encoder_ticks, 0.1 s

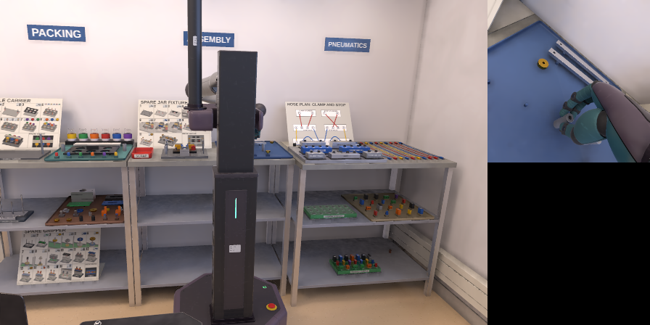R joints -24 100 -70 103 144 73 -95, 528 -174 42, 0 0 -100, 100 0 0, 7, tips 14 36 125, 24 58 126, 6 59 125, -10 42 56, -22 42 52. Torso joints 839. Base. Camera -1489 186 472, 96 -15 -25, -15 -99 3
1770,3189,1256,3225,3687,2875,966,7,14,36,125,24,58,126,6,59,125,-10,42,56,-22,42,52,839,0,0,2048

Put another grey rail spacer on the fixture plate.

1766,3170,1240,3240,3666,2886,973,0,17,46,122,23,51,124,6,55,123,-10,44,56,-21,42,51,839,0,0,2048
